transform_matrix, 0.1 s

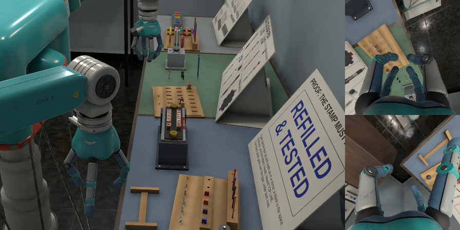R 342 -360 179, 0 0 -100, 100 8 0, 57, tips 0 -35 123, 96 0 109, 0 35 123, -95 0 110. L 343 301 181, 0 0 -100, -91 -42 0, 29, tips 0 21 123, 21 0 123, 0 -21 123, -21 0 123. Base. Camera 516 -965 678, -5 87 -49, 100 9 5
right matrix: -0.085 0.996 -0.002 0.342 0.996 0.085 0.003 -0.360 0.003 -0.002 -1.000 0.179; gripper: 0.057; thumb: 0.000 -0.035 0.123; index: 0.096 0.000 0.109; middle: 0.000 0.035 0.123; ring: -0.095 0.000 0.110
left matrix: 0.422 -0.907 0.001 0.343 -0.907 -0.422 0.000 0.301 0.001 0.000 -1.000 0.181; gripper: 0.029; thumb: 0.000 0.021 0.123; index: 0.021 0.000 0.123; middle: 0.000 -0.021 0.123; ring: -0.021 0.000 0.123
base: 0.000 0.000 0.000

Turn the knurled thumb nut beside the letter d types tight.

done
